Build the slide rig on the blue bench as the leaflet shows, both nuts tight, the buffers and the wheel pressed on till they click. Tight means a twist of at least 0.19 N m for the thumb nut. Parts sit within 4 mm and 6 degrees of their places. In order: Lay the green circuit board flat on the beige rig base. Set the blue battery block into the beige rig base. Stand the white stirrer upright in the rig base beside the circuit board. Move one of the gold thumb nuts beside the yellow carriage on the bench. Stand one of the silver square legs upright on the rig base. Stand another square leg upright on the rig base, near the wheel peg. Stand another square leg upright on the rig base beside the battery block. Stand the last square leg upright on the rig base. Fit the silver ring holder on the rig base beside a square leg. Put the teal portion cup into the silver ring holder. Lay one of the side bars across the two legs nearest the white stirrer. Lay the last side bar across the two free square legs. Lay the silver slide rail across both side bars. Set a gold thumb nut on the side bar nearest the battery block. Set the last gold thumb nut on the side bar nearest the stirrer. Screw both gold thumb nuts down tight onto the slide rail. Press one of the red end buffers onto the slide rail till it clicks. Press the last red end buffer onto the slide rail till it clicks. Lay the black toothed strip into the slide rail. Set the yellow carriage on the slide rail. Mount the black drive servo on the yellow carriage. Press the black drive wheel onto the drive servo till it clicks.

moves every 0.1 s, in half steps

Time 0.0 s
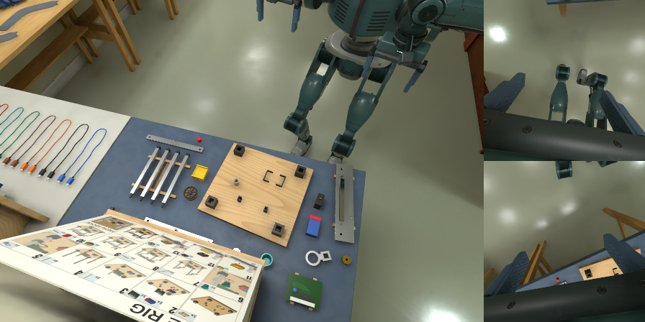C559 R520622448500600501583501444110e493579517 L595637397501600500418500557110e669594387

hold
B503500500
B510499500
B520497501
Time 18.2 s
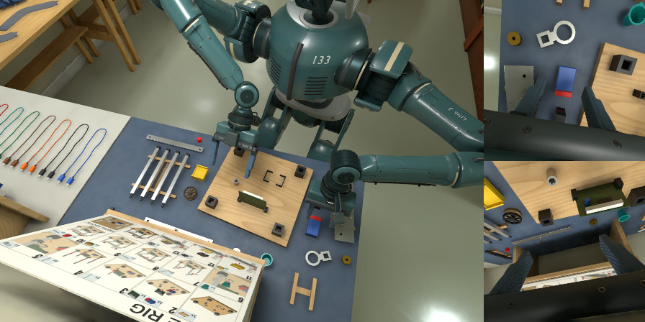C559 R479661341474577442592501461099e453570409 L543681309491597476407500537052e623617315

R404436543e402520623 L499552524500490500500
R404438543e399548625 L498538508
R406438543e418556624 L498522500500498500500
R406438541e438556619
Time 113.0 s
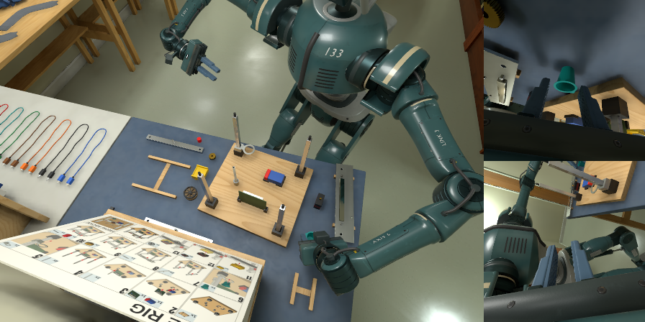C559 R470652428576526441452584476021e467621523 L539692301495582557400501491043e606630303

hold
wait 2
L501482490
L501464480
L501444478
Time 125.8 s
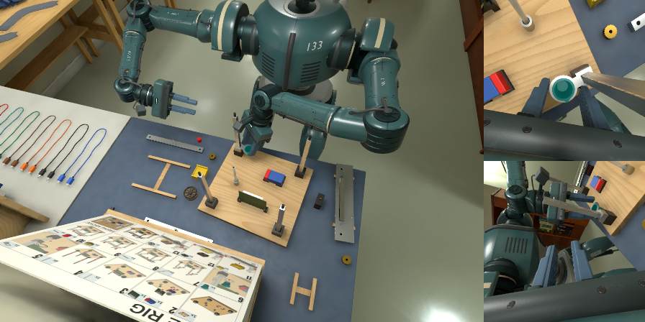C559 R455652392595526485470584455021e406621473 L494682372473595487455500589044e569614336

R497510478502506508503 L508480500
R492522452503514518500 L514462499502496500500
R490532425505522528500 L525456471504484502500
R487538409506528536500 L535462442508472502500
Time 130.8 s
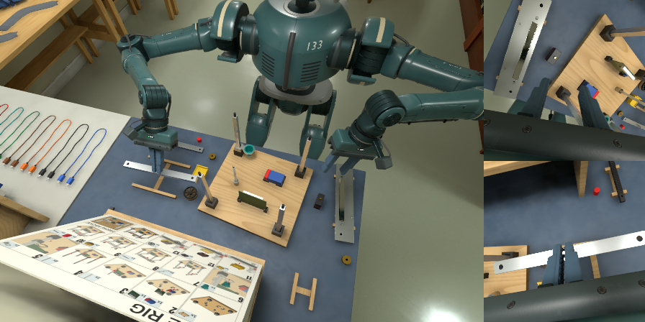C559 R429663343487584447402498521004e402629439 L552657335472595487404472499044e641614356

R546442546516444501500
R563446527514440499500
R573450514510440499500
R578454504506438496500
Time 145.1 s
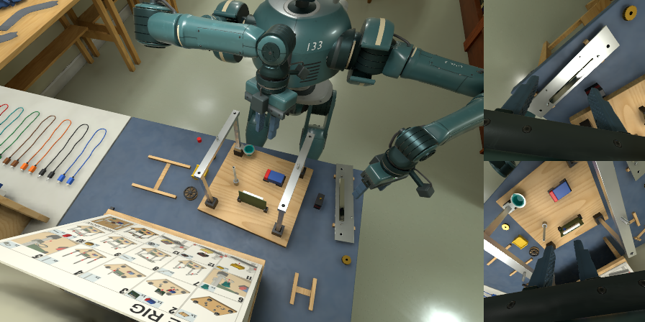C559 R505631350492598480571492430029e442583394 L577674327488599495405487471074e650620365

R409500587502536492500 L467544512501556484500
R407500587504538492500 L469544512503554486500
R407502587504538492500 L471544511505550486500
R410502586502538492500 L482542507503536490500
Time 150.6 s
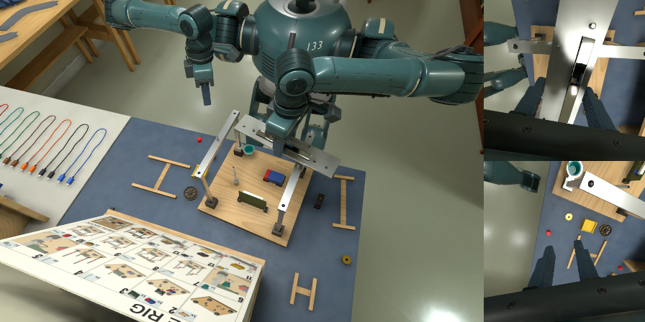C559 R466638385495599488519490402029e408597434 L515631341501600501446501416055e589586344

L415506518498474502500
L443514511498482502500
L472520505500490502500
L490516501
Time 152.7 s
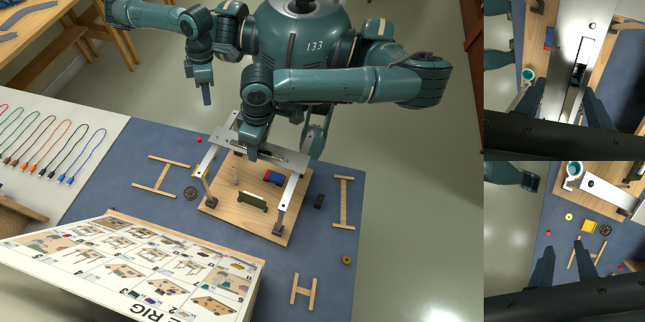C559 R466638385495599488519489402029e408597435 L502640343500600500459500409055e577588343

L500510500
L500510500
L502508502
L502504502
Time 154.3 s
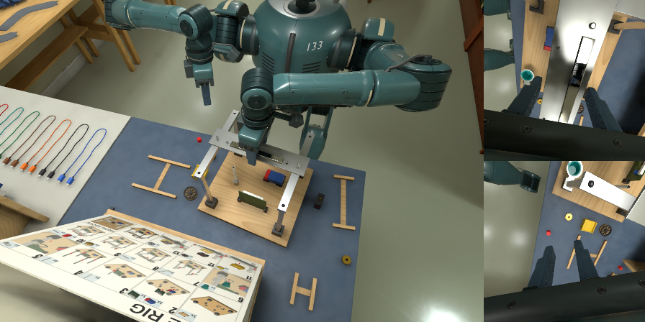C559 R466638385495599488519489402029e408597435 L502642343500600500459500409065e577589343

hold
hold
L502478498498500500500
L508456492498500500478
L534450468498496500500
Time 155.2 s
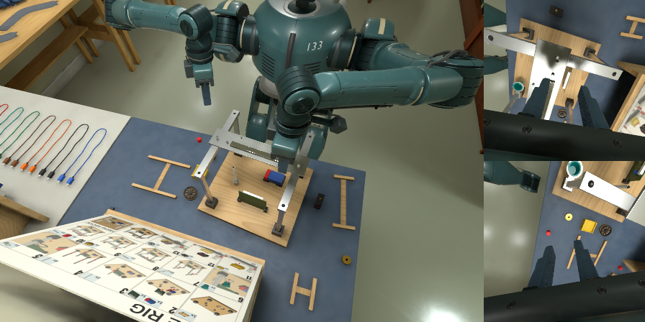C559 R466638385495599488519489402029e408597435 L520630326500600499465499406043e590588343

L591490409500490498500e560510499
L591502409500490498500e554512501
L589516412500490500500
L582542418500488500500
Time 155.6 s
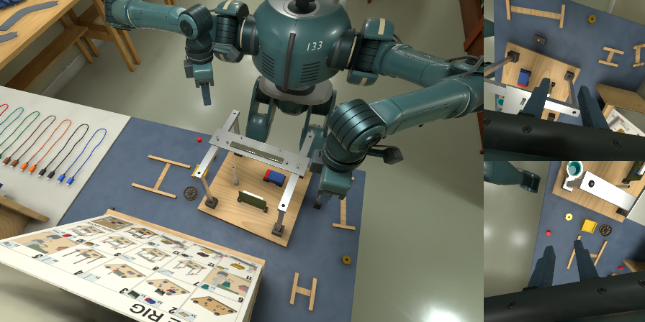C559 R466638386495599488519489402029e408597435 L539631307499600500472500404043e603591343

L574568426500488500500
L559592441500490498500
L549608450500490498500
L540614458500490500500
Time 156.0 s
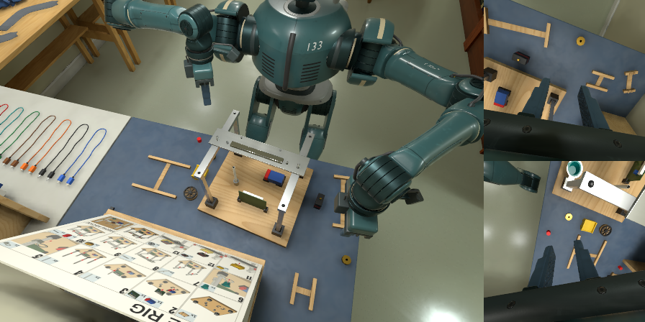C559 R466638385495599488519489402029e408597435 L551651295500600500480500402043e610601341

L538616462498488500500e520546493
L536616464498488500500e512542493
L534614466500490500500
L532604468500492500500
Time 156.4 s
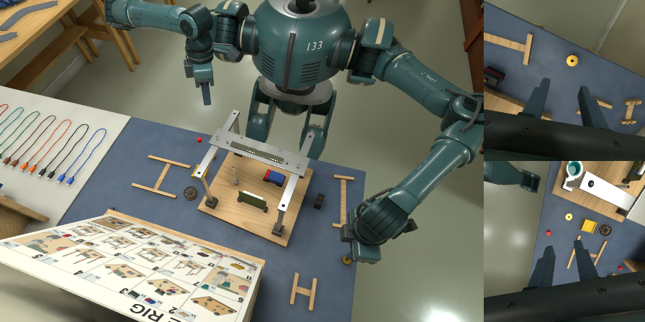C559 R466638385495599488519489402029e408597435 L558675288500600501488501401043e613611339

L527590473500492500500
L519568483
L508546492
L502524496498498500500
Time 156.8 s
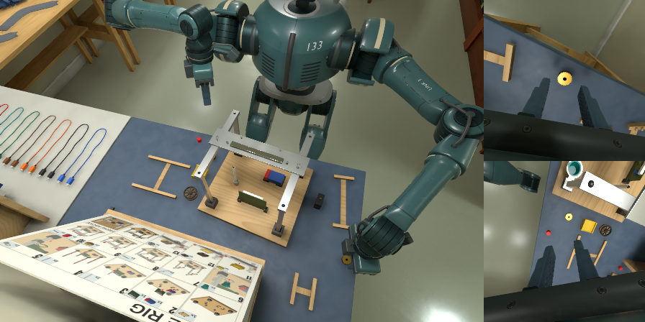C559 R466638385495599488519489402029e408597435 L561688285500600501491501400043e613618338

L500508498
hold
hold
L500510502
L498522502
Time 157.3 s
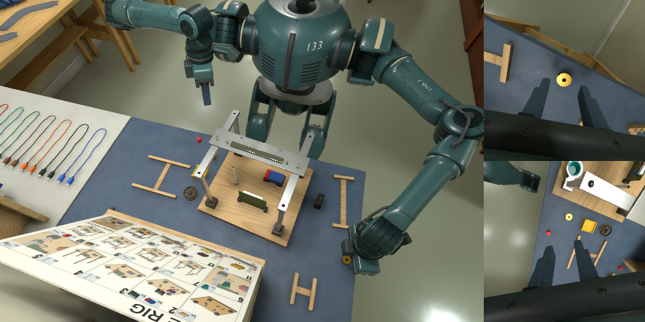C559 R466638385495599488519489402029e408597435 L561689285500600500492500400043e613619338

L500532502
L500534500
L500530500
L500522500
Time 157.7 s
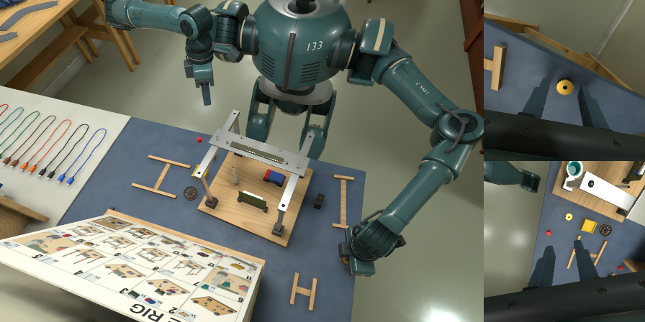C559 R466638385495599488519489402029e408597435 L561696285500600500492500400043e612622337

L500512500
L500504500
hold
L500500500500502500460
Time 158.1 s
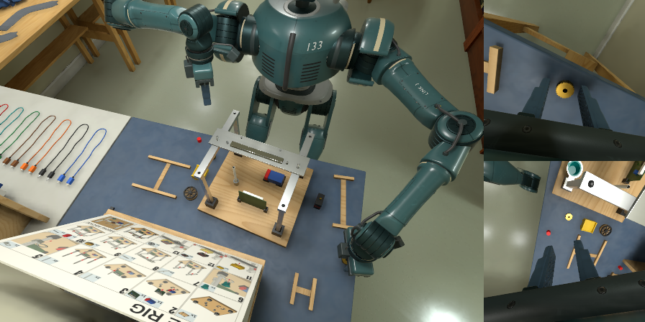C559 R466638385495599488519489402029e408597435 L561698285500600500492500400043e612623337

L500500500500502500460
L500500500500500500460
hold
hold
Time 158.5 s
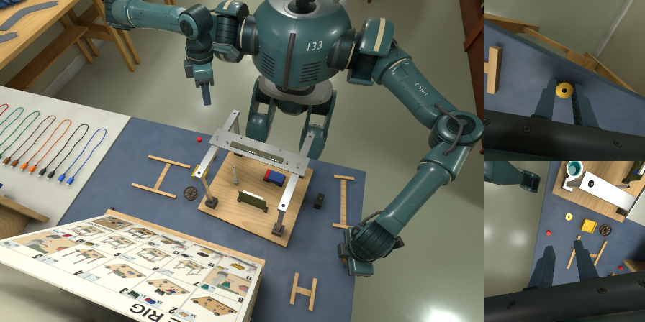C559 R466638385495599488519489402029e408597435 L561698285500600500491500400024e612623337

hold
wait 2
L500476502
L500452508
L498430532500496500500
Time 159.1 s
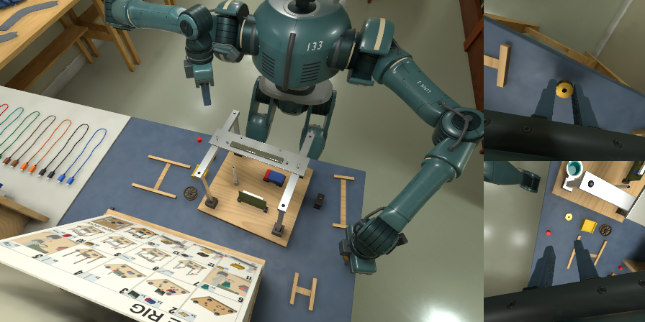C559 R466638385495599488519489402029e408597435 L561691286500600500492500400024e613620338

L497422560502494500500e539456518
L496414582502494500500e547450524
L493414592502494500500
L489414596500492500500
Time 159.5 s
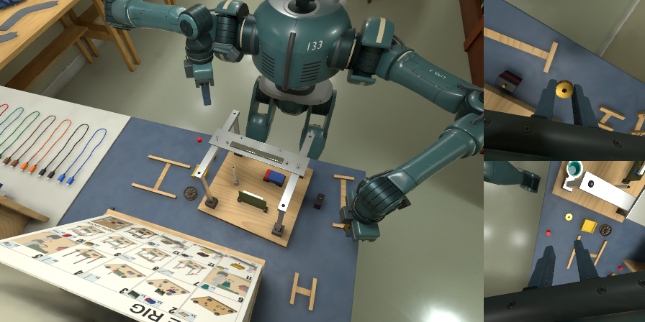C559 R466638385495599488519489402029e408597435 L560673303500600500496500400024e622611343

L483414591502492500500
L470408583502492500500
L454408572502492498500
L437408559502492498500e458444498
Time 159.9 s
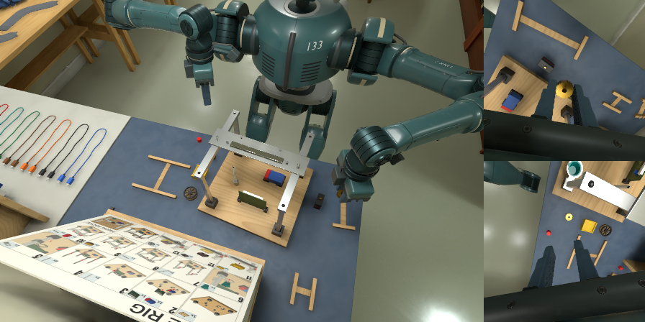C559 R466638385495599488519490402029e408597435 L553655320501600500502500400024e624603346

L423408550502492500500
L414412538500492500500
L410416531500494500500
L417426526500494500500
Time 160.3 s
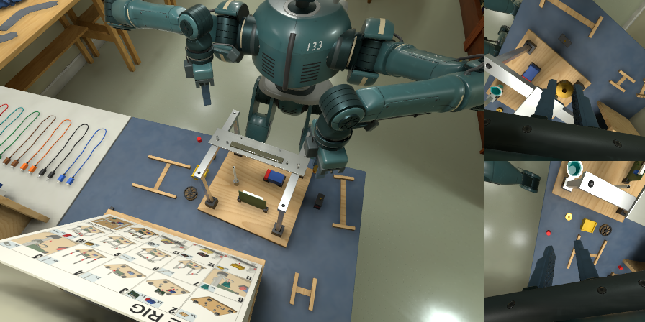C559 R466638385495599488519490402029e408597434 L535637327501600500507500400024e610592344

L429440522500494502500
L451470516
L474498509500498500500
L490508501
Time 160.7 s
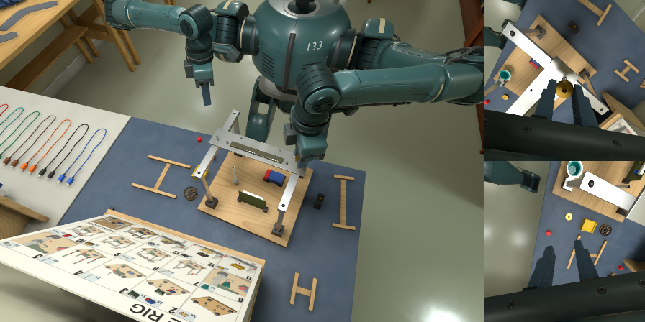C559 R466638385495599488519489402029e408597435 L526632330501600500510500400024e599587344

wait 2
L500500500
hold
L500502500
L500506500
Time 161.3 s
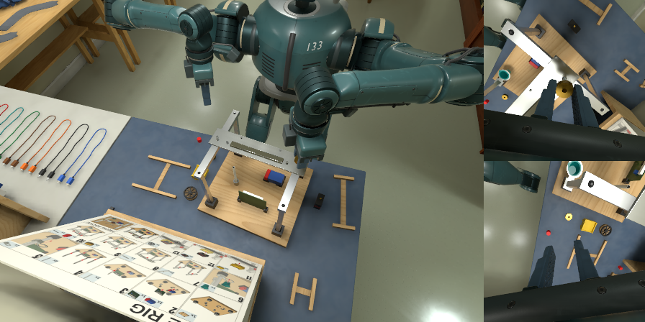C559 R466638385495599488519489402029e408597435 L526632330501600500510500400024e599588344

L502508500
L502506500
L500508500
L500510500
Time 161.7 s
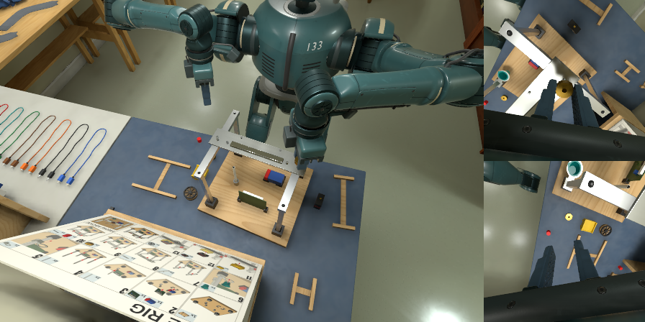C559 R466638385495599488519489402029e408597435 L526633330501600500510500400024e599588343

L500512500
L500510500
L500510500e500496502
L500512500
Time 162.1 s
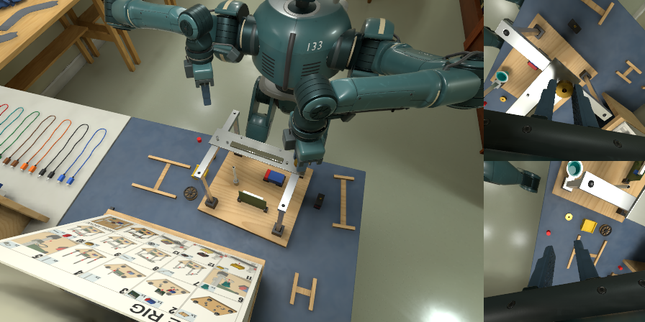C559 R466638385495599488519489402029e408597435 L526636330501600500510500400024e599589343

L500510500
L500510500
hold
hold
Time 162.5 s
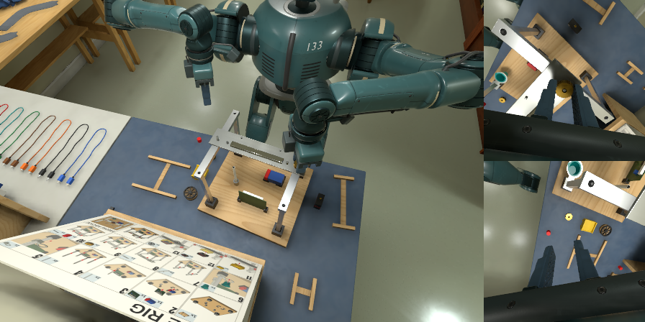C559 R466638385495599488519489402029e408597435 L526637330501600500510500400024e599589343

L500500500
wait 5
R488514501502496500513
R472532505502492500500
R456552506504486500500 L500500500
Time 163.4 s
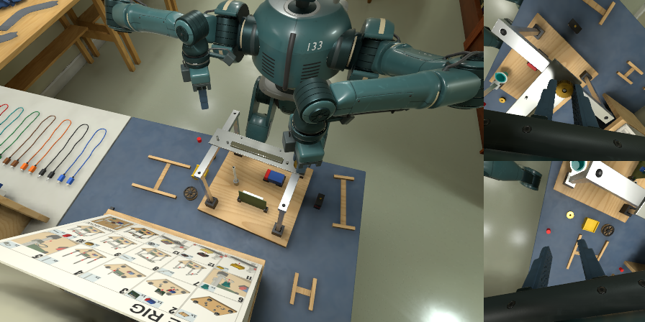C559 R462642386495599489523490403042e407600437 L526637330501600500510500400024e599589343

R446566507506482500500
R438580507506480500500
R440590503506478498500
R469596488508476498500
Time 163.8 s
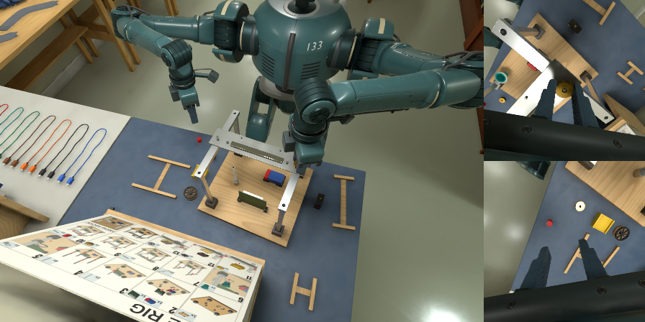C559 R450660387498600494538495407042e403612446 L526637330501600500510500400024e600589343

R499600472508474500500e500516466
R528596457506474500500e503504432
R544588454506476498500e508504414
R546576458504480498500
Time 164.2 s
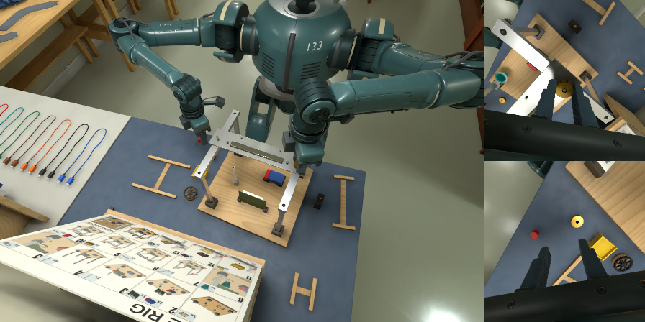C559 R457679379499600499554500416042e403615435 L526637330501600500510500400024e599589343

R542564464504484498500
R527550477502490498500
R515538489
R504520496
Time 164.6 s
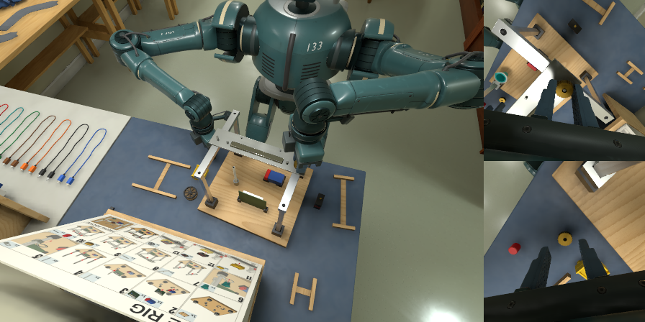C559 R461689375500600501559500419042e406618424 L526637330501600500510500400024e599589343

hold
R500500500
hold
R500502500
R500512500500498500500
R500522500
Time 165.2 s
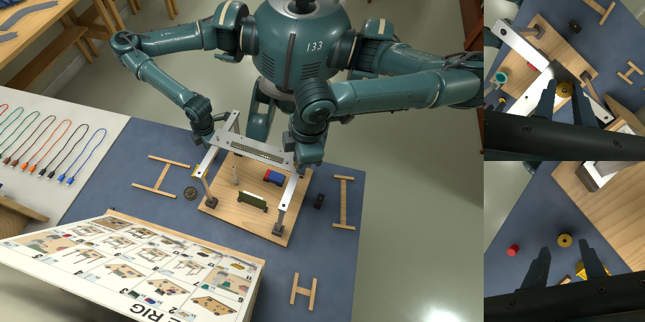C559 R461691375500600500559500420042e406619423 L526637330501600500510500400024e599589343

R500532500
R500534500
R500530500
R500522500
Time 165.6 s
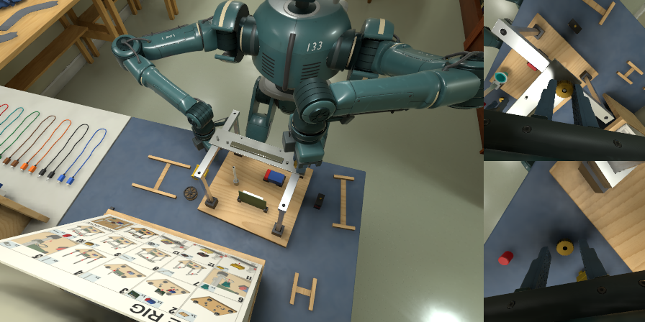C559 R461697375500600500560500420042e406622422 L526637330501600500510500400024e599589343

hold
hold
hold
R500500500500500500460
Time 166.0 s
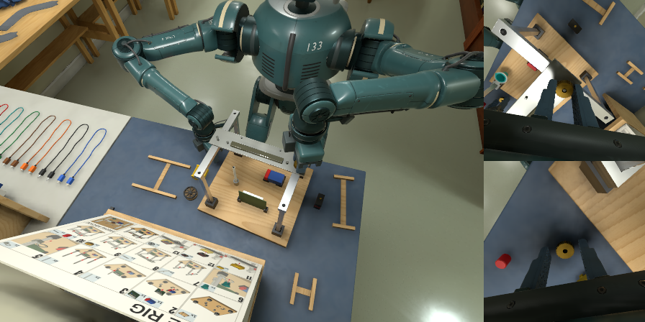C559 R461699375500600500560500420042e406622422 L526637330501600500510500400024e599589343

R500500500500500500460
R500500500500500500462
hold
hold
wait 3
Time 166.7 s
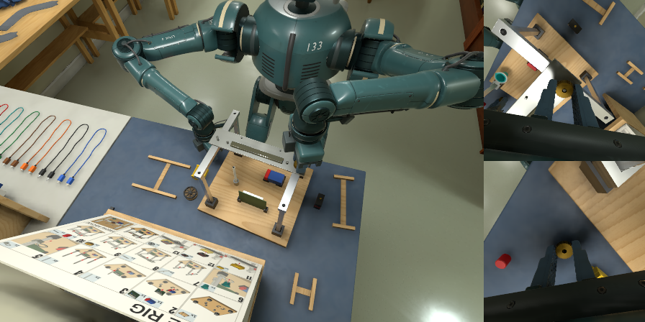C559 R461699375500600500560500420024e406622422 L526637330501600500510500400024e599589343

R500478500
R498452500500502500500
R492422506500508500500e495464524
R483404513500512500500e496458534
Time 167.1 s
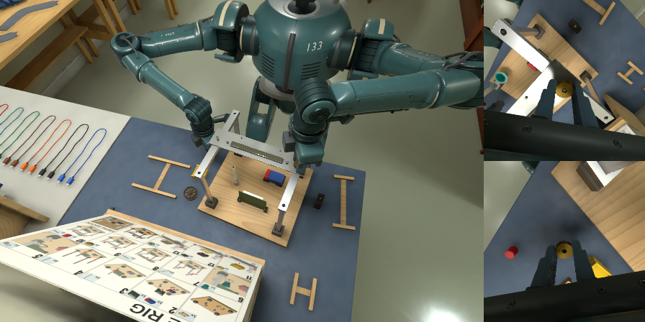C559 R461690375500600500558500418024e406619424 L526637330501600500510500400024e599589343

R477390519500516500500
R473386521502518500500
R471380521502520500500
R471382521502520500500
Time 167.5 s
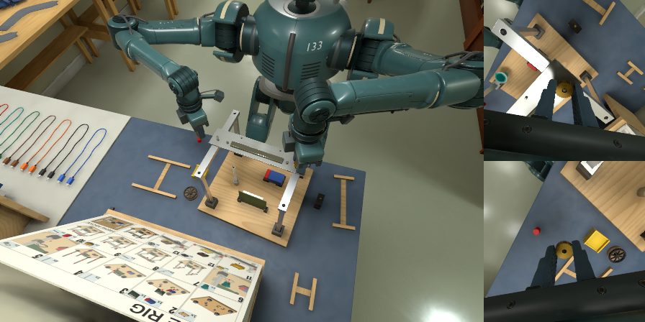C559 R455666379500600500547500412024e404611435 L526637330501600500510500400024e599589343

R471382521502518500500e502466532
R475380515502518500500e505462522
R490382497500520500500e512456493
R509392474500520500500e520448463
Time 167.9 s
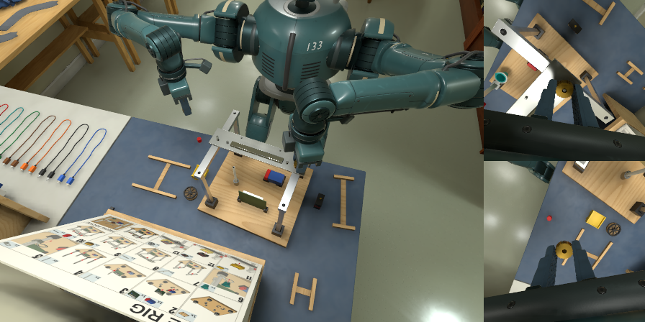C559 R450641381500600500534500406024e405604439 L526637330501600500510500400024e599589343

R539422444502518502500e532440430
R564456421502518502500e543442406
R577482408500520500500e551454398
R579496406498520498500e557464403
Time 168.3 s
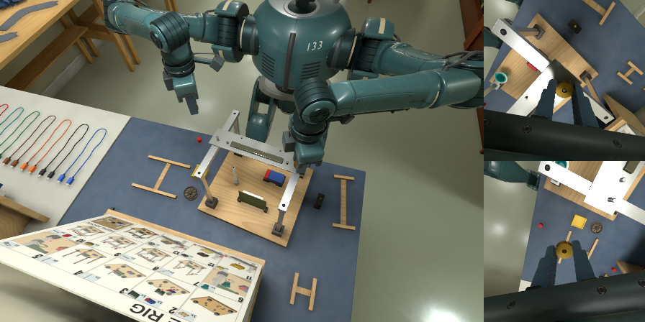C559 R462629367499600501521502402024e414592421 L526637330501600500510500400024e599589343

R570504415498516500500e556474415
R560508427498514500500e552482429
R540518452
R519524475498504500500
